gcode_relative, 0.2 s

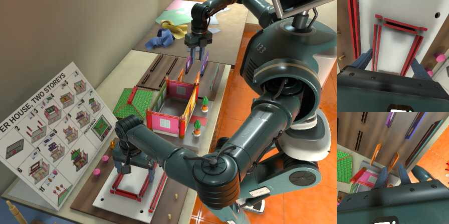R 362 -212 151, 0 0 -100, -75 -66 0, 30. L 428 371 33, 0 0 -100, 100 -1 0, 102. Base. Camera 170 835 749, 23 -72 -65, -95 -30 0

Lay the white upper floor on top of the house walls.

T1 G91 G1 X13.0 Y-31.4 Z-3.1 A0.2 B0.0 C-8.6 S30.3
T2 G91 G1 X0.0 Y0.0 Z0.0 A0.0 B0.0 C0.0 S91.6
